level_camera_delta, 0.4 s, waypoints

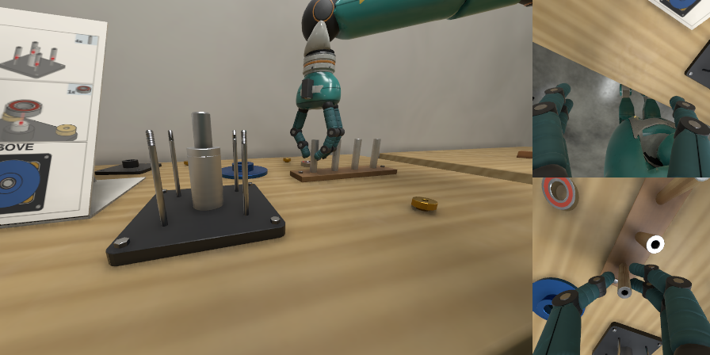R 102 43 384, 0 100 0, 72 0 -69, 18, tips 0 -18 146, 12 18 146, -12 18 147. L -264 -78 -13, 0 100 0, 76 0 65, 126, tips 0 75 145, 12 -74 147, -12 -74 147. Base. Camera 101, 0 26 97, 100 0 0

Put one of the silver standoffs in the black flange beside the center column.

R500500500500500500485t500508500i500492500m500491500
